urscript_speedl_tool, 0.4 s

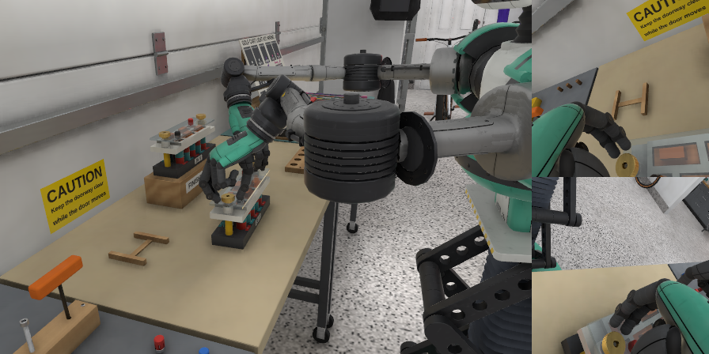R -25 335 893, 1 100 -3, 38 -3 -92, 31, tips 15 24 125, 24 70 125, 6 70 126, -10 40 66, -21 39 60. L -73 335 716, -4 100 -1, 98 4 19, 30, tips 15 -24 124, 24 -70 125, 6 -69 125, -10 -40 66, -22 -40 59. Base. Camera 1298, 0 38 92, 100 0 0

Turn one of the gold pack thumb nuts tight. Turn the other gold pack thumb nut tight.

speedl(in_tool([0.001, 0.001, 0.001, 0.00, 0.00, 0.02]), a=5) # right
rq_move(194) # right
set_thumb([0.000, 0.015, 0.000]) # right
set_index([0.000, -0.013, 0.000]) # right
set_middle([0.000, -0.018, 0.000]) # right
set_ring([0.000, 0.000, 0.000]) # right
set_little([0.000, 0.000, 0.000]) # right
speedl(in_tool([0.000, -0.001, 0.000, 0.00, 0.00, 0.00]), a=5) # left
rq_move(189) # left
set_thumb([0.000, -0.013, 0.000]) # left
set_index([0.000, 0.013, 0.000]) # left
set_middle([0.000, 0.013, 0.000]) # left
set_ring([0.000, 0.000, 0.000]) # left
set_little([0.000, 0.000, 0.000]) # left
set_base([0.000, 0.000, 0.000])
